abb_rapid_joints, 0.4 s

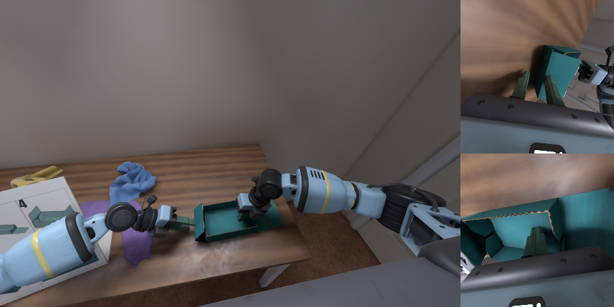R joints 76 40 -80 106 72 -63 60, 424 -97 15, -1 40 -92, 2 -92 -40, 0. L joints 69 50 -77 106 98 -40 36, 416 91 40, 2 -77 -64, 1 -64 77, 32. Torso joints 448. Base. Camera 169 -14 588, 73 -12 -68, -17 -99 0
T_ROB_R: MoveAbsJ [76.3,40.5,-80.4,106.3,72.1,-63.2,60.4], vmax, fine, tool0;
T_ROB_R: g_MoveTo 0.0;
T_ROB_L: MoveAbsJ [69.2,49.7,-77.2,106.3,98.2,-39.8,35.6], vmax, fine, tool0;
T_ROB_L: g_MoveTo 32.2;
Set_torso [448.0];
Set_base [0.0,0.0,0.0];

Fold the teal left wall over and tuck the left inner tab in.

T_ROB_R: MoveAbsJ [75.5,39.9,-81.1,105.0,71.5,-62.5,60.0], vmax, fine, tool0;
T_ROB_R: g_MoveTo 5.0;
T_ROB_L: MoveAbsJ [73.2,45.0,-78.9,108.2,90.3,-41.1,47.9], vmax, fine, tool0;
T_ROB_L: g_MoveTo 42.5;
Set_torso [447.1];
Set_base [0.0,0.1,0.0];
